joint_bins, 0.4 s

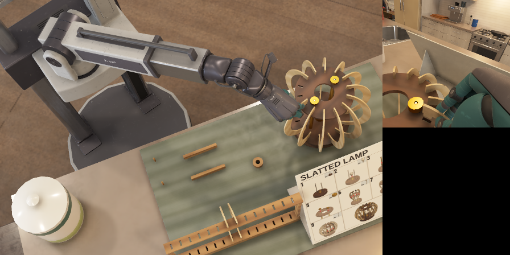R joints -32 102 144 -1 -53 40, 687 438 1180, 6 48 -88, 100 2 7, 0, tips 15 40 121, 24 56 121, 7 55 122, -8 28 65, -17 31 57. Torso joints 709. Base. Camera 1195 -48 2714, -39 12 -91, 57 81 -14

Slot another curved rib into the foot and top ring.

127 128 128 126 127 133 0 128 128 128 128 128 128 128 128 128 128 128 128 128 128 128 128 128 128 128
